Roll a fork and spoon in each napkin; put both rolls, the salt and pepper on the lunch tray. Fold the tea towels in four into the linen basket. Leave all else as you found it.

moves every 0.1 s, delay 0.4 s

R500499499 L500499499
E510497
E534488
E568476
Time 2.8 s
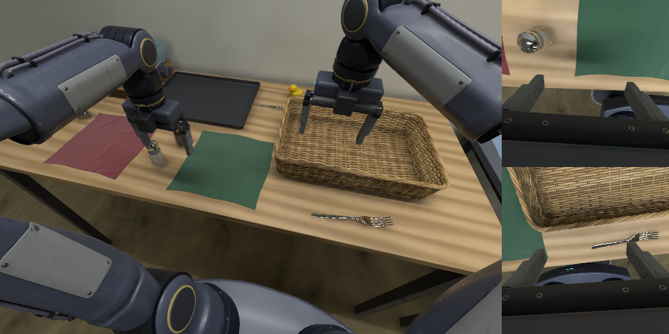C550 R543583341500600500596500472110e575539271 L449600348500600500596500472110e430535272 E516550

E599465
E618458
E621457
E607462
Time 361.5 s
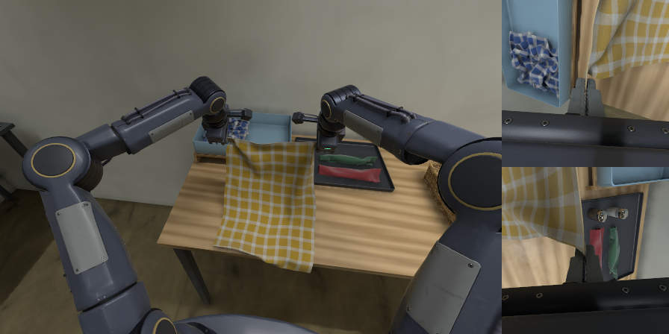C545 R554618388507591542512458590002e569547289 L479618398507591542487542410002e417572320 E508545

R503516516 L503516518e510517514
R503516516 L504516517e511515513
R503516516 L503516516e512514512
R504517516 L503517516e512516511
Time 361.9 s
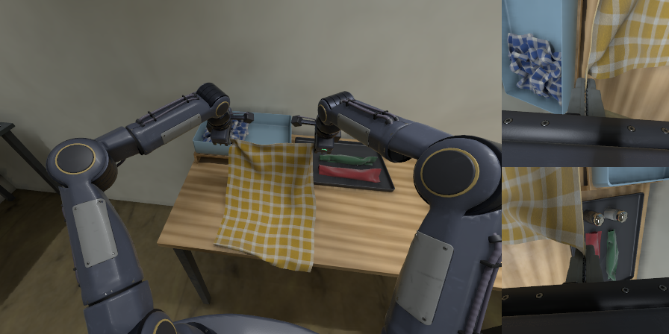C545 R556625396507591542512458590002e568552297 L480625405507591542487542410002e421577325 E508545

R503516516 L504516517e513516511
R503515516 L503515517
R502514515 L503514514
R502509509 L502509508
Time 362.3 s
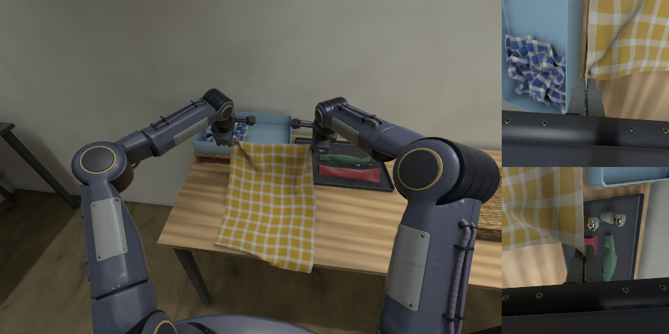C545 R557633404507591542512458590002e567561306 L481634414507591542487542410002e426585331 E508545

R500503502
hold
hold
hold
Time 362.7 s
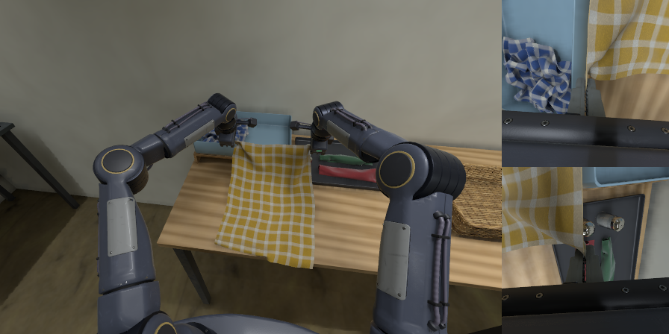C545 R558640411507591542512458590002e566568311 L483640421507591542487542410002e430590334 E508545

hold
L500499499
hold
hold
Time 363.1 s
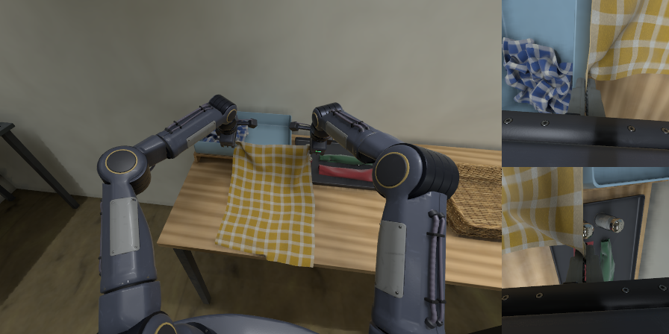C545 R558640412507590542512457590002e566567311 L483641421507591542487542410002e430589334 E508545

hold
R501492502 L501491502
R501485505 L502484506
R501482507 L502481507
R502481507 L501482508
R502481507 L501482508
R502481508 L502482507
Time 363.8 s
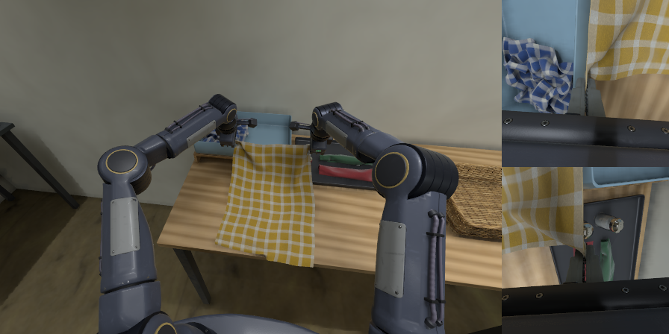C545 R559638412507590542512457590002e566568312 L483638422507591542487542410002e433589335 E508545

R502482507 L502482507
R502484506 L502483506
R501489503 L501489503
hold
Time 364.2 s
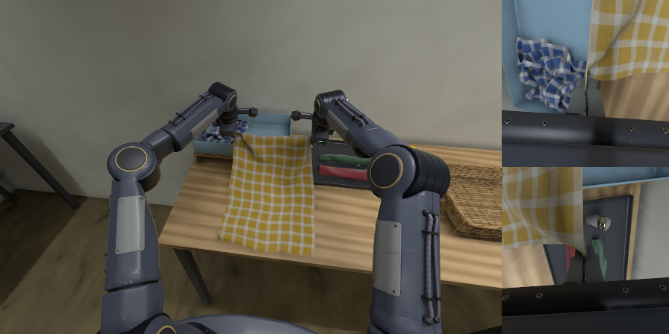C545 R559632416507591542512458590002e565570313 L483632426508591542487542410002e437588335 E508545

hold
hold
hold
hold
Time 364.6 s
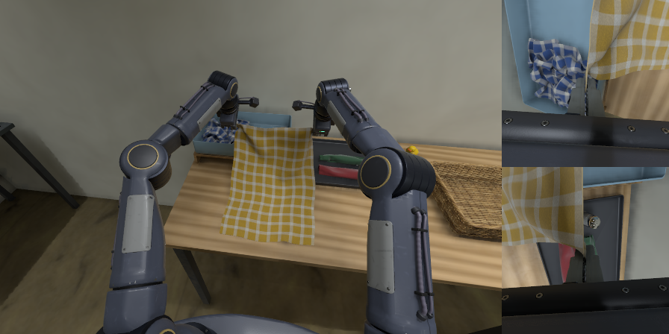C545 R559625419507591542512458590002e563573315 L484626429507591542487542410002e443587336 E508545

hold
hold
hold
hold
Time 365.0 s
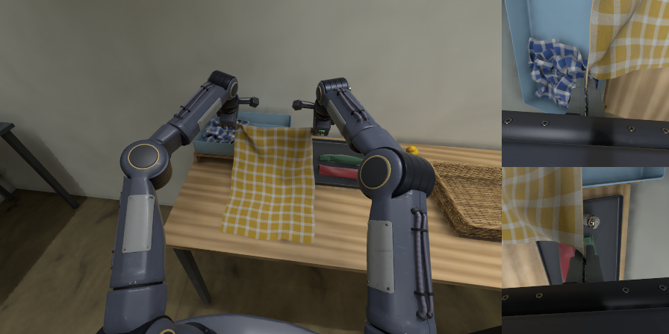C545 R560625419507590542512457590002e563573315 L484626429507591542487542410002e443587336 E508545

R499503489 L500502489
R499506480 L499506479e476498495
R498506475 L498507475e473498494
R498507475 L498508475
R499509475 L498508475
R499509475 L498508475
R499508476 L498507476
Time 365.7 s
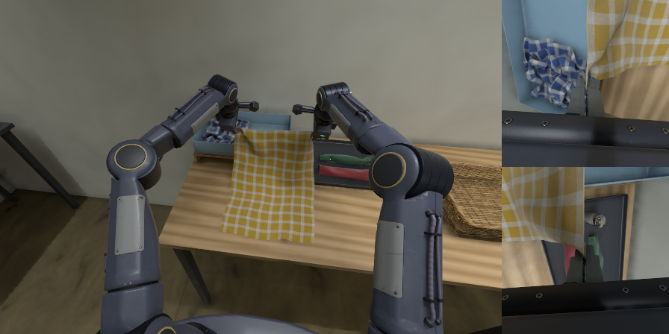C545 R559627412507590542512457590002e566565310 L484628422507590542487543411002e434585334 E508545

R498508475 L498507475
R498508475 L498508475e485498493
R497508476 L497509476
R497509476 L496510476
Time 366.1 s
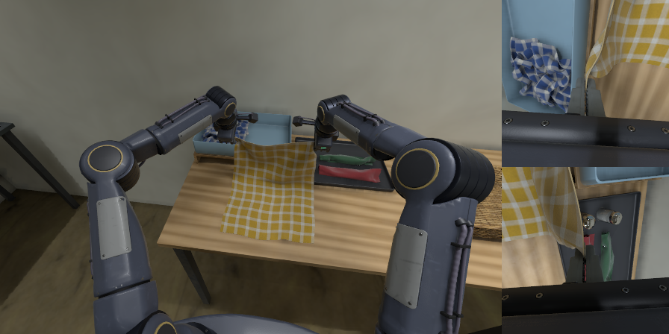C545 R559631403507590542512457590002e568559304 L483631413507590542487543411002e427583331 E508545

R497510476 L496509476
R497510476 L496510476
R496509476 L496509476
R495509476 L496509476e489499493
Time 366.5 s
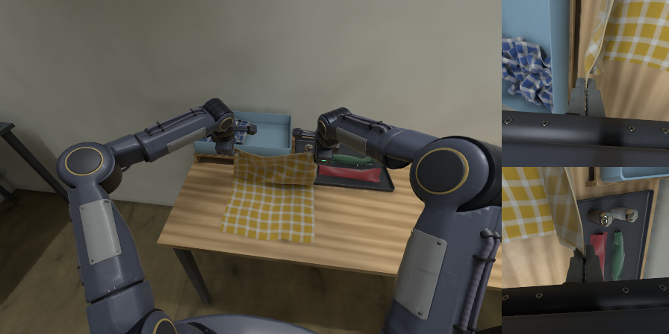C545 R557635394507590542512457590002e569553298 L482635403507590542487543411002e420581327 E508545

R496510477 L496509477
R496511479 L497511480
R497511482 L498511483501500500500
R498511483501500500500 L498512484
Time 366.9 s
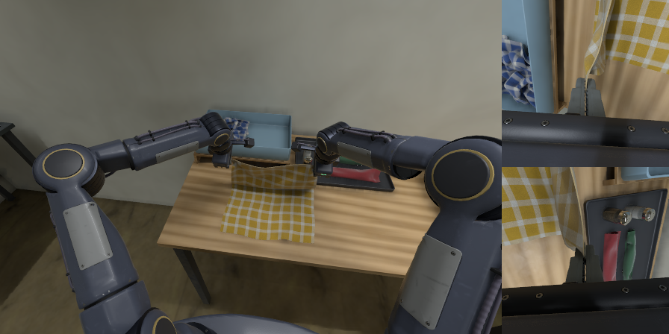C545 R556640384507590542512457590002e569549293 L480640394507590542487543411002e414578322 E508545

R498512483 L497512483501500500500
R497512482502500499500 L497512482501500500500
R497512483 L498512483502500500500
R498512483 L498512483e493502496
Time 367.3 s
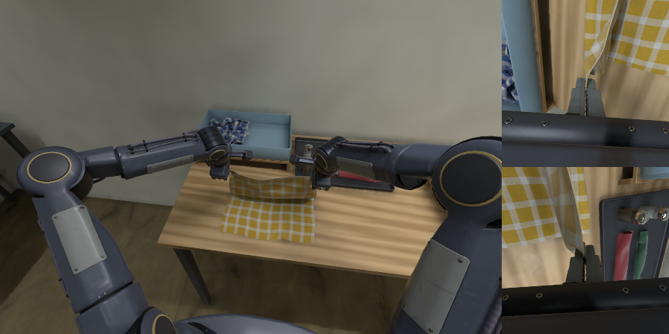C545 R554645375507590543512457589002e568546289 L478645385507590543487544411002e410577318 E508545

R499512483501500500500 L498511483501501500500
R498512483502500500500 L498512484501500500500
R497512483 L498512484502500500500
R497514485502500499500 L498513484502500500500
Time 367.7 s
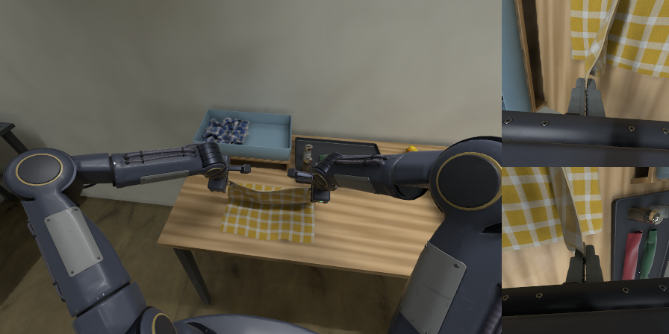C545 R553650369508589544512455588002e566545287 L478650379507589545488545412002e408576317 E508545

R498515486502500499500 L498514485502500499500
R498515486502500500500 L498515486502500499500
R498515485502500500500 L498516486502501500500e495509502
R498515486503500499500 L498515486503501500500
